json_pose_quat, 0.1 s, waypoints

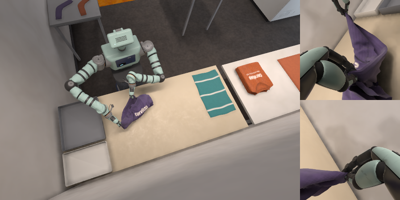R 616 -256 202, 37 16 -92, 84 36 40, 0, tips 10 43 100, 19 46 105, 3 44 103. L 408 -67 188, 7 -3 -100, -93 36 -8, 0, tips 12 -38 101, 18 -48 105, 3 -47 104. Base. Camera 911 -134 1430, -30 16 -94, 39 92 3
{"right": {"position": [0.616, -0.256, 0.202], "rotation": [0.113, 0.538, 0.818, 0.170], "gripper": 0.000, "thumb": [0.010, 0.043, 0.100], "index": [0.019, 0.046, 0.105], "middle": [0.003, 0.044, 0.103]}, "left": {"position": [0.408, -0.067, 0.188], "rotation": [0.021, -0.564, 0.825, -0.032], "gripper": 0.000, "thumb": [0.012, -0.038, 0.101], "index": [0.018, -0.048, 0.105], "middle": [0.003, -0.047, 0.104]}, "base": [0.000, 0.000, 0.000]}

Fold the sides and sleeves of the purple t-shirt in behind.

{"right": {"position": [0.596, -0.254, 0.295], "rotation": [0.136, 0.536, 0.807, 0.207], "gripper": 0.001, "thumb": [0.016, 0.065, 0.087], "index": [0.016, 0.025, 0.093], "middle": [0.004, 0.036, 0.099]}, "left": {"position": [0.412, -0.061, 0.239], "rotation": [0.022, -0.564, 0.825, -0.031], "thumb": [0.017, -0.063, 0.087], "index": [0.016, -0.026, 0.093], "middle": [0.004, -0.038, 0.100]}}
